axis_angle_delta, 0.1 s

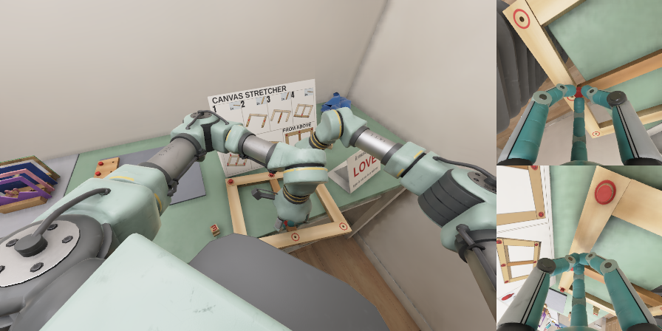R 566 94 907, 0 36 -93, -88 -44 -17, 0, tips 0 -6 146, 4 3 147, -5 2 147. L 347 44 919, 0 0 -100, 73 68 0, 10, tips 0 12 147, 12 -7 147, -11 -7 146. Base. Head 27 48. Camera 97 37 1418, 59 30 -75, 45 -89 0

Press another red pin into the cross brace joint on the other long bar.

right position: 0.2 1.4 -2.8; rotation: 0.88 -0.46 -0.10 0.7; gripper: 4.8; thumb: 0.0 2.9 -2.2; index: -3.5 -2.1 -3.6; middle: 3.7 -2.0 -3.8
left position: -0.5 -3.6 -0.1; rotation: 0.13 0.08 -0.99 0.4; gripper: 0.0; thumb: 0.0 -1.1 -0.5; index: -1.4 1.0 -0.9; middle: 1.0 0.6 -0.6
base: 0.0 0.0 0.0
